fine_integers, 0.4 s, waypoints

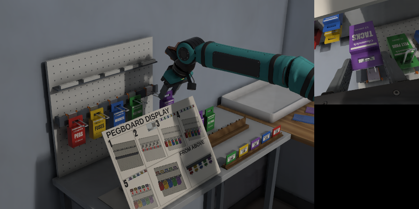R 779 155 1074, 50 8 -86, -15 99 0, 54. Camera -416 1041 1672, 75 -53 -40, -57 -82 0
77892,15515,107370,-1997,25998,592,5356

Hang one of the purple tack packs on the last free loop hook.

81593,16087,106115,-1984,25937,624,4574
